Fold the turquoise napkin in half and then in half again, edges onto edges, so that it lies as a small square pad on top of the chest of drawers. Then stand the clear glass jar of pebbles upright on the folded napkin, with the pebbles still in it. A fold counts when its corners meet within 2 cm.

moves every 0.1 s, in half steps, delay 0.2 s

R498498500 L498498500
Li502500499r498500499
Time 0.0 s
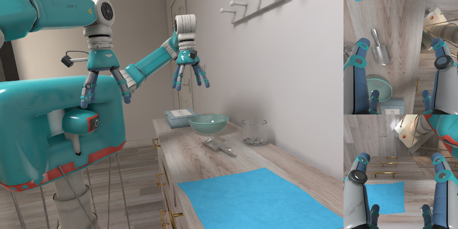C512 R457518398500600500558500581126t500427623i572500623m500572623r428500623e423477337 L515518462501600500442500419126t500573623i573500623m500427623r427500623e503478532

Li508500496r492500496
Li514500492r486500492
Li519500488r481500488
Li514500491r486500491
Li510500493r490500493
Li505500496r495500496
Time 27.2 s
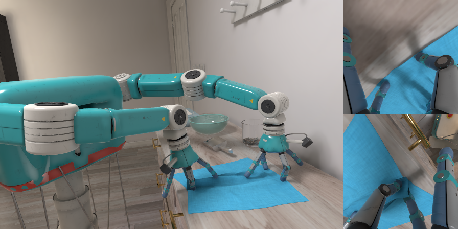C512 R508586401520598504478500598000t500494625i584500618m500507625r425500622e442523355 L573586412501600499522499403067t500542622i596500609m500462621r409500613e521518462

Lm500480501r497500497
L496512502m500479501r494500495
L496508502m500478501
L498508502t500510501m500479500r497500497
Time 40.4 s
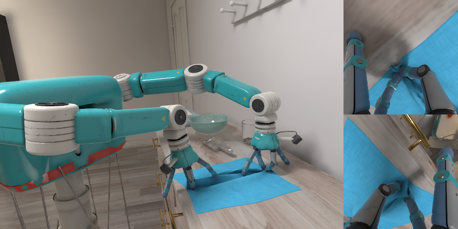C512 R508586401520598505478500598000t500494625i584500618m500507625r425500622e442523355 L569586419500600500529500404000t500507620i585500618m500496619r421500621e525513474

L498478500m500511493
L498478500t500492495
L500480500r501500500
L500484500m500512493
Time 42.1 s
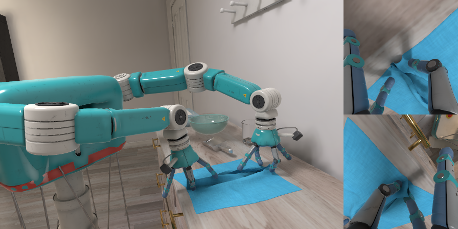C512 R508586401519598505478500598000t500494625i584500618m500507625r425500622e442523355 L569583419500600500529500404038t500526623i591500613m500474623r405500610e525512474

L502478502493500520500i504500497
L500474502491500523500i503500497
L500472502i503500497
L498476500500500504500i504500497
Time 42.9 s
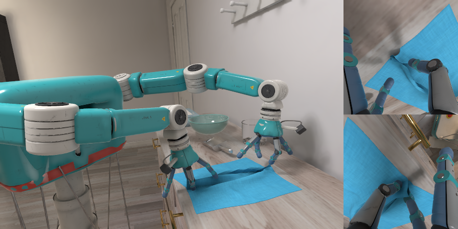C512 R508586401519598505478500598000t500494625i584500618m500507625r425500622e442523355 L569577419488599496529500404040t500527623i596500609m500473623r404500608e524512471

L495498486496500496500t500492500m500507500
L490500467491500491500t500498500m500501500
L485500447491502489500t500494498i498500502m500508497r502500502
L482502435493502490500t500495500i499500500m500504500r499500500
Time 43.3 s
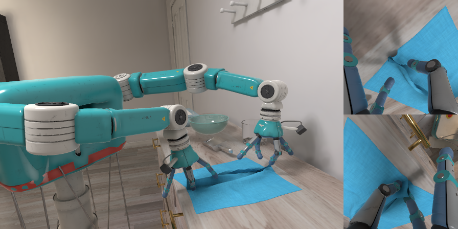C512 R508586401519598505478500598000t500494625i584500618m500507625r425500622e442523355 L569577417489599494529498404034t500523623i596500608m500476623r404500608e524512471

L482508435491500491500t500497501m500503501
L487516447491500491500t500498501i500500499m500501502
L492524468491502491500t500498500m500503501
L495528486491502491500t500496498i503500497m500505498r500500499
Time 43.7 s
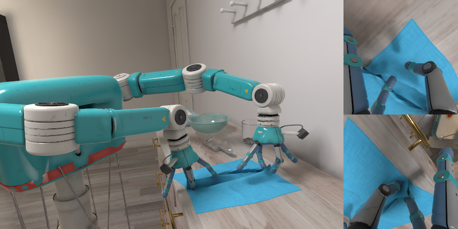C512 R508586401519598505478500598000t500494625i584500618m500507625r425500622e442523355 L565579404497599488528490404026t500519623i593500611m500480623r404500609e523512467

L498524498491500491500t500490496i501500499m500513494r502500501
L498516502491500491500t500499500i504500497m500503499r499500499
L498506502t500497498i502500498m500507497r499500499
L500500502t500505502i503500497m500495503
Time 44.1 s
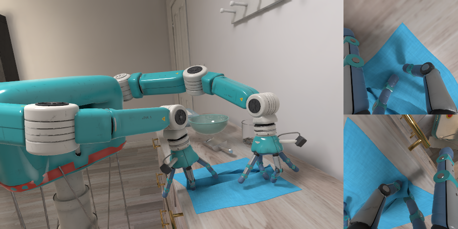C512 R508586401519598505478500598000t500494625i584500618m500507625r425500622e442523355 L564585401504598482526482405011t500512621i592500612m500488620r408500612e523514468

Li503500497r497500497
Li504500496
Lr494500495
L498500500m500497502
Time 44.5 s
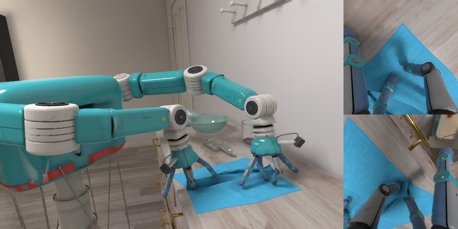C512 R508586401519598505478500598000t500494625i584500618m500507625r425500622e442523355 L565585401505598481526480405017t500516622i592500612m500486622r408500612e524514470

Lm500497502r497500497
L500502500m500496502r498500498
L500504500
Lm500495502r498500498
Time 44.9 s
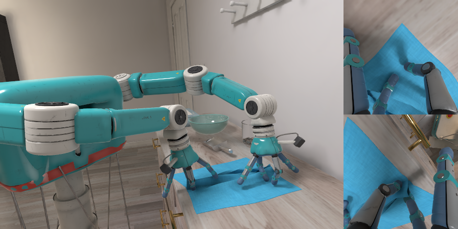C512 R508586401520598505478500598000t500494625i584500618m500507625r425500622e442523355 L565585401505598481526480405018t500517623i592500612m500485622r405500610e524514470

Lr497500497
Lm500494502
Lm500494503
hold
Lm500493503
L498504500m500493503
L498502494
L499502488m500492503
L499504478m500493503
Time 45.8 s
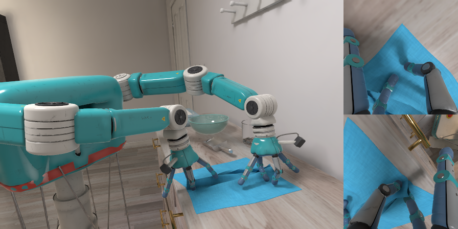C512 R508586401520598505478500598000t500494625i584500618m500507625r425500622e442523355 L565585400505598481526480405019t500517623i592500612m500485622r406500610e524514470

L498502472
L498502468
L500500468
L500500472m500496502
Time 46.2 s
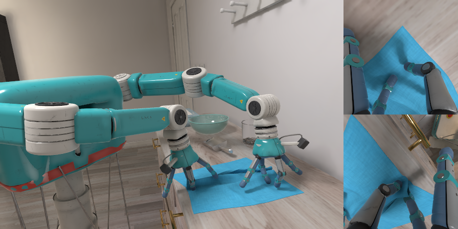C512 R508586401520598504478500598000t500494625i584500618m500507625r425500622e442523355 L565585395505598481526480405022t500517623i592500612m500481623r406500610e522516465

L498500476m500497502
Lm500499501
L500502496
Lm500500501
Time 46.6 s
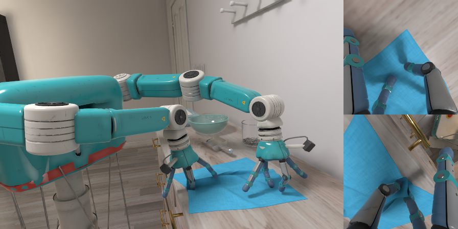C512 R508586401520598505478500598000t500494625i584500618m500507625r425500622e442523355 L565584390505598481526480405023t500517623i592500612m500480625r406500610e519518457

hold
Lt500501500m500499500
L498490500502502502500t500508501m500491500
L498474500504502506500m500489499
L499458514506502508500m500493499
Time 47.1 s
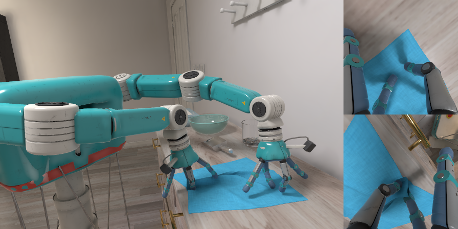C512 R508586401520598505478500598000t500494625i584500618m500507625r425500622e442523355 L565584390505598481526480405022t500517623i592500612m500482624r406500610e519518456

L497454540508502507500t500502500m500499499
L494460561509502509500
L492474569509502509500m500502500
L492486563509504509500
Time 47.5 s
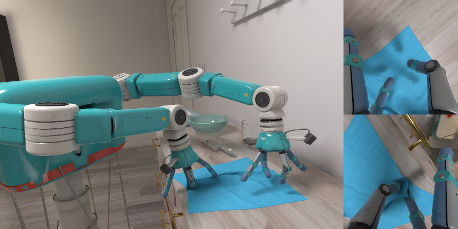C512 R508586401519598505478500598000t500494625i584500618m500507625r425500622e442523355 L564577393500599486525486404038t500525624i592500612m500473623r406500610e519514457

L493488555509504509500
L495490542509502509500
L496492532509502509500
L497494520506502506500
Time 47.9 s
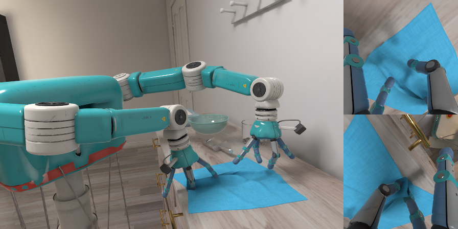C512 R508586401519598505478500598000t500494625i584500618m500507625r425500622e442523355 L563574407493599492523494403036t500525624i592500612m500475623r406500610e523510468

hold
hold
hold
R496494500
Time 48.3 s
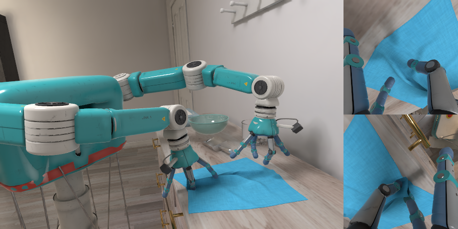C512 R508586401519598505478500598000t500494625i584500618m500507625r425500622e442523355 L562573412489599497522499402036t500525624i592500612m500475623r406500610e523509470

R494482500
R492466499t500517490m500478486
R490454499t500513493m500484491
R490450499t500512494i501500499m500486492
R490452499r499500500
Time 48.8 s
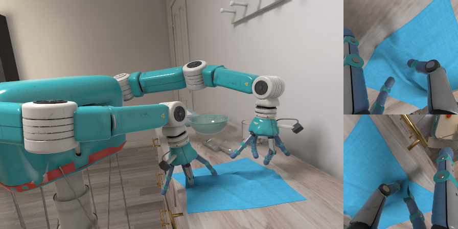C512 R508583400519598505478500598000t500494625i584500618m500507625r425500622e442521354 L562573412489599497522499402036t500525624i592500612m500475623r406500610e523509470

R492460499i502500499r498500499
R494470500
R496484500
hold
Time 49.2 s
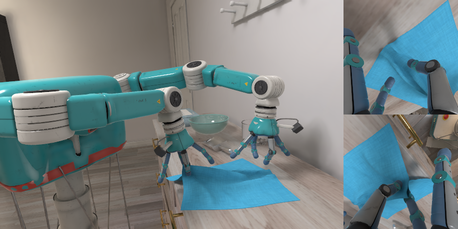C512 R506573400519598505478500598000t500495625i582500620m500508625r424500622e441516351 L562573411489599497522499402036t500525624i592500612m500475623r406500610e523509470

hold
hold
L496498500t500498500m500501500r498500498
L486506499500496500500t500496499m500505499
L474518496502494500500t500492497i502500498m500511496r501500500
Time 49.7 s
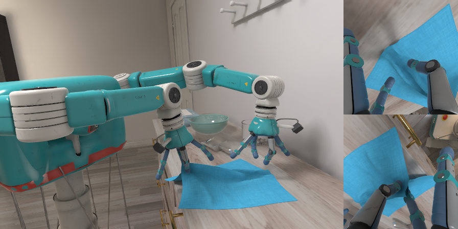C512 R505572400519598505478500598000t500495625i584500618m500508625r423500621e441515351 L562573412489599497522499402036t500525624i592500612m500475623r406500610e523509470

L463528492502494500500t500499500i506500495m500501500r497500497
L461536492500492500500t500502501r497500497
R498496502 L472538496500492500500i503500497r497500497
L484534497500494500500i502500498r497500497
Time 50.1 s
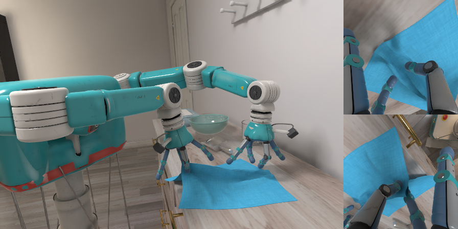C512 R506572400519598505478500598000t500495625i584500618m500508625r423500621e441515351 L557577410489599497526500403024t500519622i592500612m500482621r408500612e524510471

L492522499498496500500
L494514500i503500497r495500495
L498506502
Lr497500497
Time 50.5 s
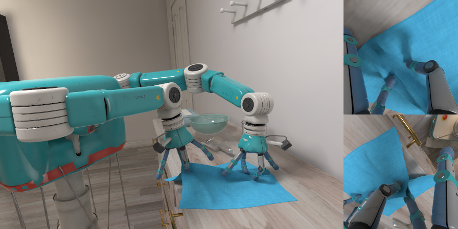C512 R505571400519598505478500598000t500495625i584500618m500508625r423500621e441515351 L553585409489599496530500405031t500522623i594500610m500478623r408500612e524513472

Li502500498r497500497
hold
Lt500501500
Lm500499500
L498500500i502500498
L498502500
hold
Li502500498
hold
Lt500502501m500499501
L498502502i502500498
hold
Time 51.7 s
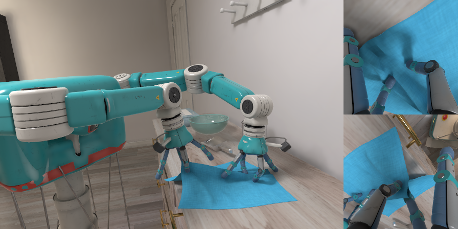C512 R505571400519598505478500598000t500495625i584500618m500508625r423500621e441515351 L553586409489599496530499405031t500522623i592500612m500478623r408500612e524513472

Li504500496
Lt500497501m500503501
Lt500494500m500506500
Lt500494498i504500497m500509497r497500497
Lt500489495i501500499m500516493r499500500
Lt500487493i497500502m500519490r503500502
L498500500i495500504m500514493r505500503
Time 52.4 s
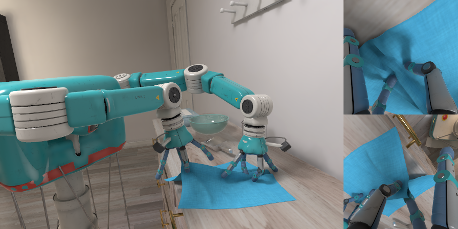C512 R505571400519598505478500598000t500495625i584500618m500508625r423500621e441515351 L553586409489599496530499405021t500517623i593500612m500483622r408500612e524513472

Lt500495498i495500504r505500504
L498500500t500498500i495500504m500503499r506500504
Lt500501502i495500504m500498502r506500504
L498502500i495500504
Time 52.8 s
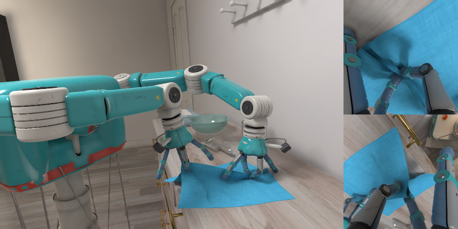C512 R505571400519598505478500598000t500495625i584500618m500508625r423500621e441515351 L553586409489599496530500405000t500508618i592500612m500496617r412500615e524513472

Lt500498500i494500504m500502500r504500503
L496502502500500502500t500496499i493500505m500505498r504500502
Lt500495498m500507497r502500501
Lt500494497i495500504m500509495r499500499
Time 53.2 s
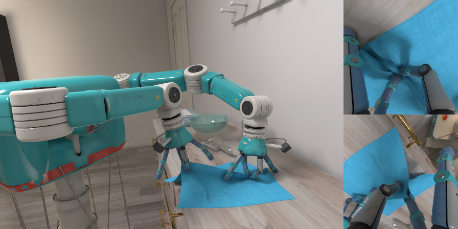C512 R505571400519598505478500598000t500495625i584500618m500508625r423500621e441515351 L553586409490599496531499405000t500508619i591500613m500494618r417500619e524513472

Lt500493496m500511494r501500500
hold
Li494500504r503500501
Li496500503r502500501
L498498500t500496498i499500501m500506497r497500498
L500492502t500504501i501500499m500496501r488500493
L499492508t500509503i504500497m500489504r484500490
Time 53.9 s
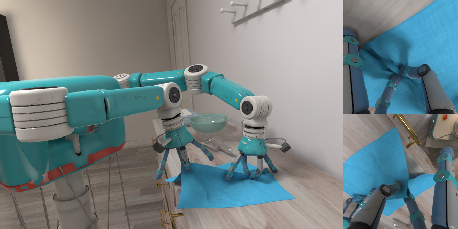C512 R505571400519598505478500598000t500495625i584500618m500508625r423500621e441515351 L553586409490599496530500405000t500508620i591500613m500495619r422500621e524513472

L495494514t500510503m500487504r487500491
Lt500506502m500491503r492500493
L498500504i503500497
Li503500497r497500497
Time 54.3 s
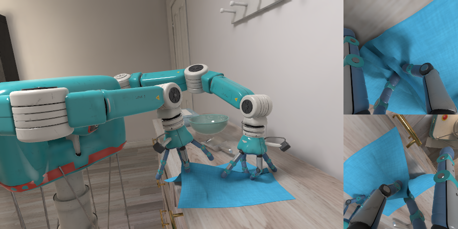C512 R505571400519598505478500598000t500495625i584500618m500508625r423500621e441515351 L553586411489599496530500405015t500515622i592500612m500487622r407500612e525513474

Lt500501501i503500497
hold
Lt500502501
hold
hold
L498502502t500503501m500499501
L498504502
Lm500498501
Lt500503501
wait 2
L500494500m500497501
L500488500
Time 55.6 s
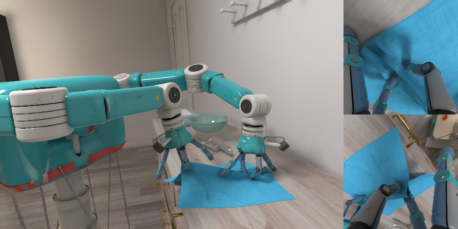C512 R505571400519598505478500598000t500495625i584500618m500508625r423500621e441515351 L553586411489599496531500405019t500517623i593500612m500484623r406500611e525513474

L498486506
L495490512t500499500m500501500
L497502510
L498512504t500498499
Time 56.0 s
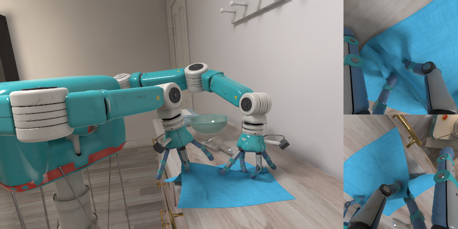C512 R505571400519598505478500598000t500495625i584500618m500508625r423500621e441515351 L553584412489599496530500405024t500519624i593500612m500481624r406500611e525512475

L498510500
L498504500
hold
hold
hold
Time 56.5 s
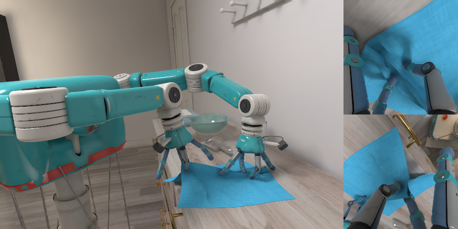C512 R505571400519598505478500598000t500495625i584500618m500508625r423500621e441515351 L553586413489599496530500405020t500517623i593500612m500483623r406500611e525512476

Lt500501501
Lm500499500
hold
hold
Lm500499501
Lm500499501
hold
Lt500502501
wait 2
Lt500496501m500504501
Lt500496500m500504500
Lt500495500m500505500
Lt500494500m500505500
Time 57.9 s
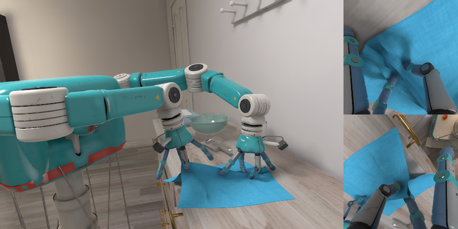C512 R505571400519598505478500598000t500495625i584500618m500508625r423500621e441515351 L553585412489599496530500405017t500515624i593500612m500485623r406500611e525512476

Lm500505500
Lt500495500m500505500
Lt500495500m500505500
Lt500495500m500505500
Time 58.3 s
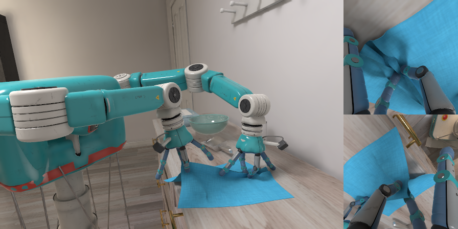C512 R505571400519598505478500598000t500495625i584500618m500508625r423500621e441515351 L553585412489599496530499405004t500508623i593500612m500491623r406500611e525512476

Lt500495500m500505501
Lt500496498m500505498r498500498
Lt500489494i502500499m500514492r499500499
L498506502t500483490i499500501m500522486r502500502
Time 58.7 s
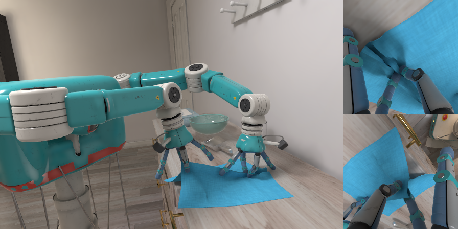C512 R505571400519598505478500598000t500495625i584500618m500508625r423500621e441515351 L553585412489599496530499405000t500506625i593500612m500493625r406500611e525512476

Lt500482489i496500503m500524484r504500503
L498504504i494500504r505500504
Li495500504r505500504
Li494500504r505500504
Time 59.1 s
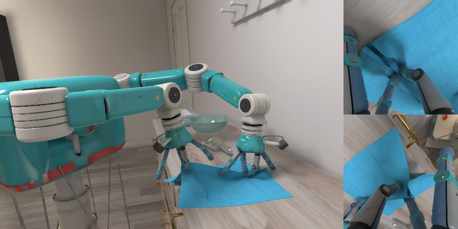C512 R505571400519598505478500598000t500495625i584500618m500508625r423500621e441515351 L553585412489599496530499405000t500506625i591500613m500493624r410500614e525512476

Li494500504r503500502
R500494496 L500496500500500498500i496500503r502500501
R501488490500498500500 L502482496496498496500i496500503
R501480480500496500500 L505462488494498494500i497500502r502500501
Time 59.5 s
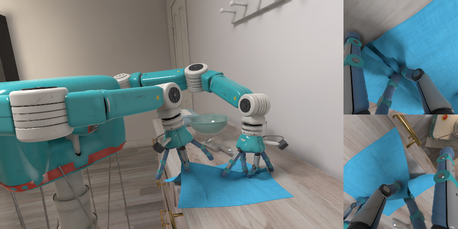C512 R505571400519598505478500598000t500495625i584500618m500508625r423500621e441515351 L553585412489599496530499405000t500506625i585500617m500493624r415500617e525512476

R502472472500494500500 L509442479492498493500i501500500r504500502
R508472463500494500500 L510434471492498493500t500486492m500518489r505500503
R513474457498494500500 L514434467492496493500t500489494m500513493
R515476453500494500500e493486484 L516438463494496492500i501500500r503500501
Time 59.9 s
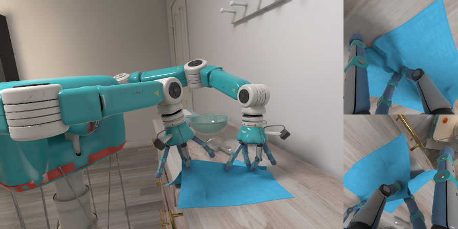C512 R506567395519598505475500597000t500495625i584500618m500508625r423500621e440514348 L555576409494599491532493405000t500506625i583500619m500493624r418500619e525508477

R517478449500494500500e491486485 L517442459494498492500i499500500r501500500
R521478447500494500500 L519446455492498493500i499500500r501500500
R525470444500494500500 L523450452492498493500i502500499r501500500
R524466442500494500500 L523458452492498493500
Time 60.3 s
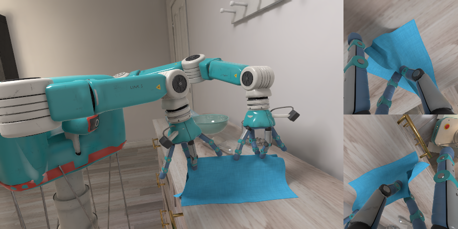C512 R510562384519598506470500596000t500495625i584500618m500508625r423500621e438511345 L559563400500599485533486407000t500506625i583500619m500493624r421500620e523503472

R526460440500494498500 L523458448491496491500
R523464446498494498500 L519464455493496490500
R517472459498496500500 L516470463494498492500
R512480473 L512480475494498494500
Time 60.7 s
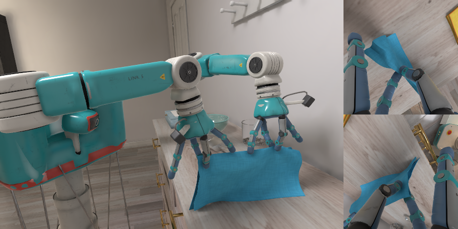C512 R516555371519598507466500594000t500495625i584500618m500508625r423500621e438509344 L564555389506598479534479409000t500506625i584500618m500493624r423500621e519502461

hold
hold
hold
hold
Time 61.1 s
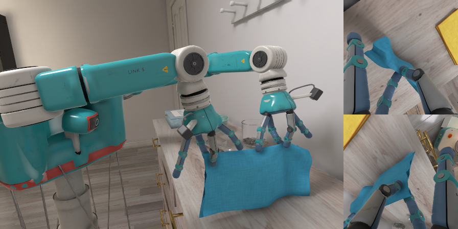C512 R518552366518598507465500594000t500495625i584500618m500508625r423500621e439507346 L566552384509597476535475410000t500506625i585500618m500493624r423500621e516502454

hold
hold
hold
hold
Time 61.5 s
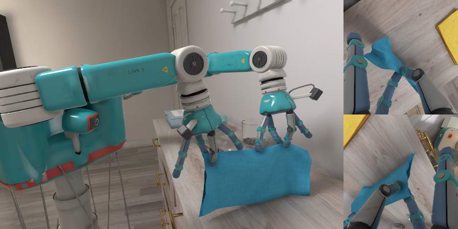C512 R518552366518598507465500594000t500495625i584500618m500508625r423500621e439507346 L566552384509597476535475410000t500506625i585500618m500493624r423500621e516502454

hold
hold
hold
hold
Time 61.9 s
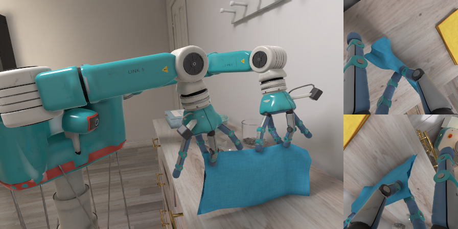C512 R518552366518598507465500594000t500495625i584500618m500508625r423500621e439507346 L566552384509597476535475410000t500506625i585500618m500493624r423500621e516502454

hold
hold
hold
hold
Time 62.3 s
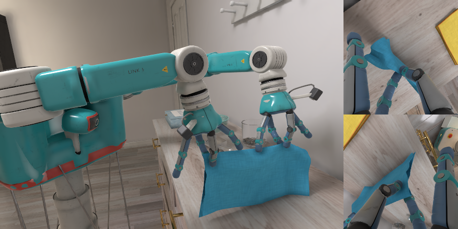C512 R518552366518598507465500594000t500495625i584500618m500508625r423500621e439507346 L566552384509597476535475410000t500506625i585500618m500493624r423500621e516502454

hold
hold
hold
hold
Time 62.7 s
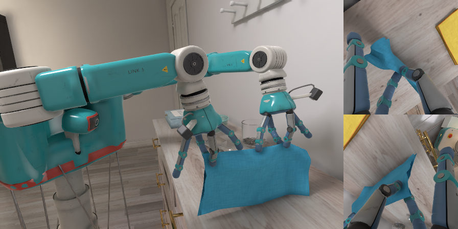C512 R518552366518598507465500594000t500495625i584500618m500508625r423500621e439507346 L566552384509597476535475410000t500506625i585500618m500493624r423500621e516502454

hold
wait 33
R500496504 L498496504
R505496516502498500500 L505494516502500500500
R510496533 L512494533506500502500
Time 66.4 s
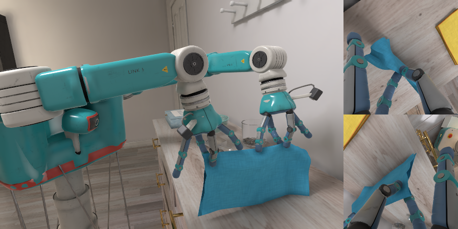C512 R518552366518598507465500594000t500495625i584500618m500508625r423500621e439507346 L566552384509597476535475410000t500506625i585500618m500493624r423500621e516502454

R514500557 L516498555506500504500
R511506571500500502500 L511506571506500504500
R499518574 L499518576506500502500
R486528571502500500500 L486528571508500501500
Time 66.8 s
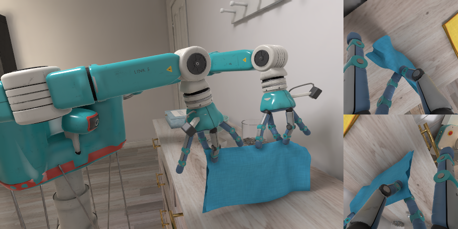C512 R521553373518598508464499593000t500495625i584500618m500508625r423500621e441507352 L569552391508598479535478409000t500506625i585500618m500493624r423500621e518501458

R476536564 L476534564508500503500
R472540562502500500500e502518496 L472538562506500504500
R470540560e500516498 L470542560506500504500e508502560
R468542558502500500500e502520498 L468544558508500503500
